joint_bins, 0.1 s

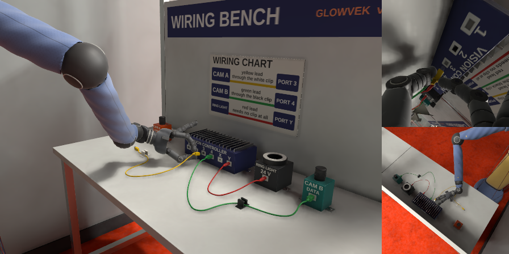R joints 57 49 -108 86 40 -69 55, 902 -501 59, 78 -52 -34, 54 29 79, 68, tips 0 -29 180, 15 127 155, -15 -3 167. Torso joints 929. Base. Camera 88 -1428 518, 63 73 -28, 76 -65 1

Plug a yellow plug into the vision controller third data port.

128 128 128 128 128 128 128 89 128 128 128 128 128 128 128 128 128 128 128 128 128
